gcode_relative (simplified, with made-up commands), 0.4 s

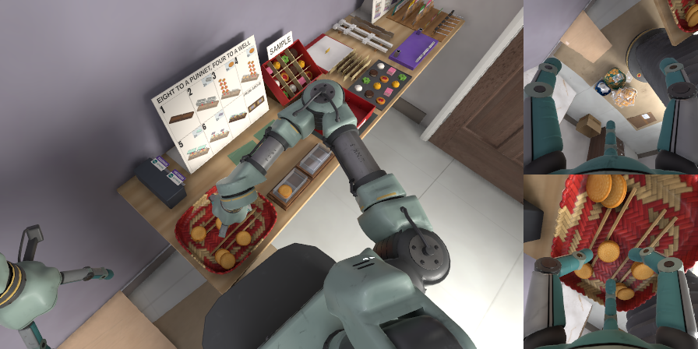R 420 -68 75, 22 3 -98, -96 -17 -22, 59, tips 0 -38 146, 33 19 147, -32 19 147. L 378 304 294, 0 0 -100, 0 -100 0, 142, tips 0 82 147, 71 -41 147, -71 -41 147. Base. Camera 109 100 873, 38 -37 -85, -63 -77 5

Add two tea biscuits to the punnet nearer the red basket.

T1 G91 G1 X2.7 Y2.1 Z-11.3 A0.0 B0.0 C0.0 S59.5
